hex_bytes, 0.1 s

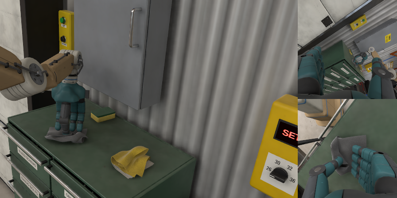R -264 595 1018, 0 98 -22, -4 22 98, 28, tips 0 -28 179, 43 26 183, 14 26 183, -14 26 183, -43 26 183. L -847 534 1086, 89 3 46, 25 -87 -43, 156, tips 0 96 180, 43 -93 184, 14 -93 184, -14 -93 184, -43 -93 184. Camera 634, 4 40 92, 100 -9 0

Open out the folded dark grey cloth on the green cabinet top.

7FF80680B800800800CFD800800800800800800800800800800800800800800800800800800800800800000800800800800800800800800800800800800800800800
